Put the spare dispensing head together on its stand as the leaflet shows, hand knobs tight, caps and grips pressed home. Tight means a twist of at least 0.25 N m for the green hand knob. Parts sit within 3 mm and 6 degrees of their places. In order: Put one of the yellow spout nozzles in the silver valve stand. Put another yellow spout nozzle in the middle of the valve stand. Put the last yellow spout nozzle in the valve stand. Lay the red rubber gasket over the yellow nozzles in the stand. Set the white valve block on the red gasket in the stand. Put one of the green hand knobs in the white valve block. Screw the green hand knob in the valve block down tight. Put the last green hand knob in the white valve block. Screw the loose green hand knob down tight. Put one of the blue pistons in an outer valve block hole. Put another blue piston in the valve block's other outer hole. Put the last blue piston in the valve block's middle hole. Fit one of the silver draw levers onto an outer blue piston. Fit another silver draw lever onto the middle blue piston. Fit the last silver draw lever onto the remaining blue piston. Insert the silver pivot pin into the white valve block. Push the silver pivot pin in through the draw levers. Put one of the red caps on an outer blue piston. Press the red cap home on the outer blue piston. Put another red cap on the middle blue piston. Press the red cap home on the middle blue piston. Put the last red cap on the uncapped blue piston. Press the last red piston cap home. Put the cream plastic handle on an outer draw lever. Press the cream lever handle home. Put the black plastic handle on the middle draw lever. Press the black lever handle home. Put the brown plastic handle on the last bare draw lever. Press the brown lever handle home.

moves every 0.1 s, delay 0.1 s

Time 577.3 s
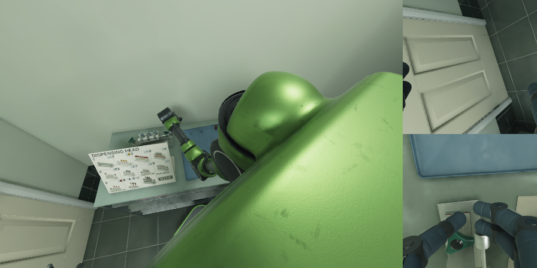C555 R447696389503600495526495404008t500487646i512512646m488512647e503653307 L357704207435571527565571473126t500575645i512426647m488426647e468659193 E448555

R492499497
R493499497
R494499498
R496499498
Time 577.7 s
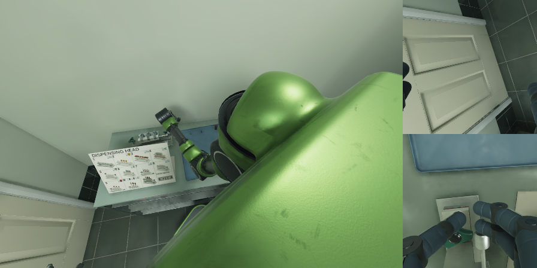C555 R445696388503600495526495404008t500487646i512512646m488512647e502653308 L357704207435571527565571473126t500575645i512426647m488426647e468659193 E448555

R497499498
hold
hold
hold
